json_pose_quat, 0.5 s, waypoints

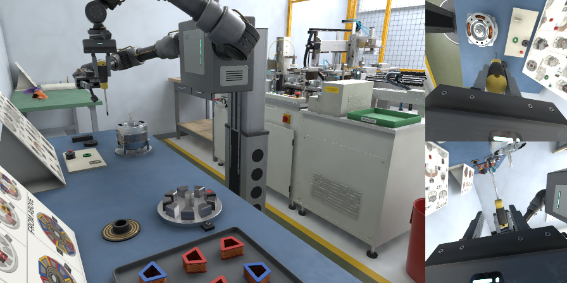R 501 -127 248, -17 98 -6, -98 -17 0, 55. L 480 -40 300, 0 0 -100, 100 0 0, 32. Base. Camera 595 1175 390, -40 -87 -30, -91 42 -1
{"right": {"position": [0.501, -0.127, 0.248], "rotation": [0.440, -0.558, 0.469, 0.525], "gripper": 0.055}, "left": {"position": [0.480, -0.040, 0.300], "rotation": [0.001, -0.708, -0.706, -0.001], "gripper": 0.032}, "base": [0.000, 0.000, 0.000]}

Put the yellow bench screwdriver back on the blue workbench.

{"right": {"position": [0.487, -0.050, 0.260], "rotation": [0.440, -0.558, 0.469, 0.524]}, "left": {"position": [0.486, -0.040, 0.300], "rotation": [0.002, -0.643, -0.765, -0.001], "gripper": 0.000}}
